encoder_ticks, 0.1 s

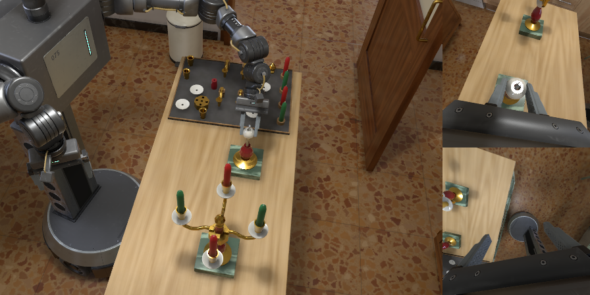R joints 152 53 -125 134 -80 37 -152, 361 -359 1240, 0 0 -100, -72 -70 0, 110. L joints 84 33 -94 70 -50 20 59, 671 174 1011, 17 -60 -78, -96 -28 0, 38. Torso joints 826. Base. Camera 951 -783 2200, -23 57 -79, 91 41 4
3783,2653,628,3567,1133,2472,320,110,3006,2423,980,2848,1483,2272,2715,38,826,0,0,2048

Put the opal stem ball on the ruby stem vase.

3783,2653,628,3567,1133,2472,320,110,2995,2419,977,2837,1490,2272,2707,28,826,0,0,2048
